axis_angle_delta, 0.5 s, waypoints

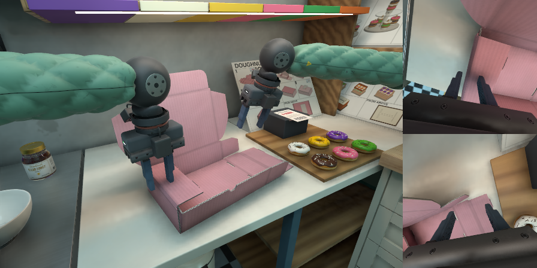R 696 -281 108, 26 13 -96, -16 -97 -18, 66. L 619 55 83, 0 -1 -100, 5 -100 1, 34. Base. Camera 246 170 354, 78 -47 -40, -53 -85 -4

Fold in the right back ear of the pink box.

right position: 3.8 -1.2 -0.6; rotation: 0.27 -0.36 0.89 13.5
left position: 0.0 0.0 -0.6; rotation: 0.99 0.09 0.09 0.3
base: 0.0 0.0 0.0
